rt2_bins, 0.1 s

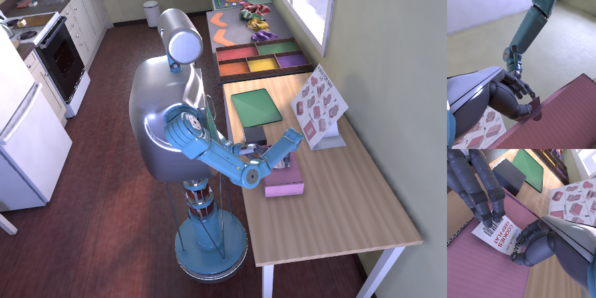R 445 -27 99, -5 -21 -98, 25 94 -22, 28, tips 15 27 125, 22 70 126, 4 69 126. L 354 -7 115, 77 -44 -46, -40 23 -89, 24, tips 14 -26 124, 22 -65 125, 5 -65 125. Base. Camera 133 -968 1166, 2 72 -70, 99 -11 -9

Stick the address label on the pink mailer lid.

0 128 128 128 128 128 128 166 128 128 128 127 128 129 128 127 128 128 128 128 128 128 128 204 128 127 128 128 128 128 128 128 128 128 128 128
